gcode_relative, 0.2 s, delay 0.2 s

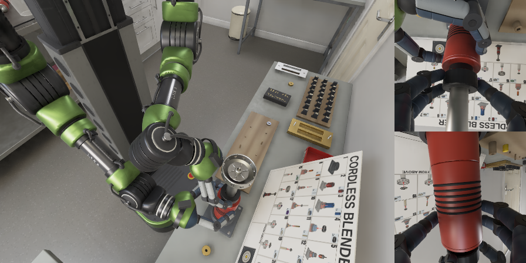R 472 -81 899, 59 79 -14, -80 60 -1, 53, tips 0 -36 145, 12 35 146, -12 34 146. L 472 -77 959, 64 7 -77, -10 99 0, 41, tips 0 30 145, 12 -29 146, -12 -28 146. Base. Camera 521 -265 1434, -38 47 -79, 78 63 0

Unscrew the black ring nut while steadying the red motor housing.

T1 G91 G1 X0.7 Y0.1 Z0.1 A0.0 B0.1 C4.7 S38.4
T2 G91 G1 X-0.4 Y0.8 Z-0.9 A0.0 B0.0 C-9.1 S43.9
T2 M100 (thumb) 0.0 7.5 1.1
T2 M100 (index) 0.0 -6.2 1.0
T2 M100 (middle) 0.0 -6.1 1.0
